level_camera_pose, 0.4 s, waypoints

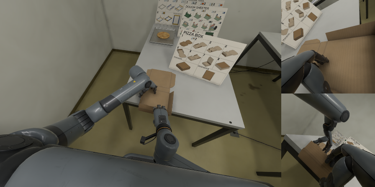R 87 564 246, 2 92 40, 4 -40 92, 40, tips 17 18 124, 26 74 125, 6 74 124, -15 74 121. L 49 614 435, -16 98 -8, -86 -18 -47, 96, tips 16 13 121, 29 -104 124, 6 -113 123, -18 -107 121. Base. Camera 1363, 0 82 58, 100 0 0
R522641312502592540504460592040t500500500i500500500m500500500r500500500 L512653359484598492414482453096t500500500i500500500m500500500r500500500 B500500500

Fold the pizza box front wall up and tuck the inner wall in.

R521641313502592540505460592036t500502500i500499500 L512656358480597489415478452090t503496502i501498500m500510503
